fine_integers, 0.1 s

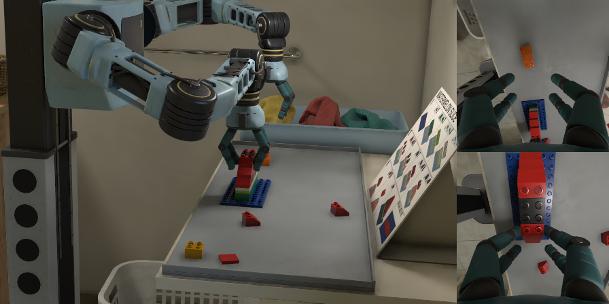R 382 -42 99, 2 3 -100, 100 -3 2, 25, tips 19 -21 131, 19 20 131, -19 28 132, -19 -28 132. L 410 250 155, 0 0 -100, 99 -17 0, 55, tips 19 35 131, 19 -36 131, -19 -35 131, -19 36 131. Base. Camera 552 -1675 559, -12 96 -26, 99 13 3
38232,-4228,9907,-22490,-21843,-594,2500,1855,-2098,13053,1857,2022,13090,-1857,2811,13204,-1857,-2772,13199,40975,24959,15549,23960,20246,12,5464,1854,3518,13050,1857,-3566,13054,-1857,-3529,13103,-1857,3572,13124,0,0,0

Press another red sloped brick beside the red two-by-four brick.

38263,-4266,9794,-22549,-21926,-402,2841,1854,-2406,13053,1857,2329,13090,-1857,3041,13204,-1857,-2993,13199,41095,24980,15527,23964,20249,6,5527,1854,3539,13052,1857,-3553,13057,-1857,-3537,13050,-1857,3537,13121,-10,2,0
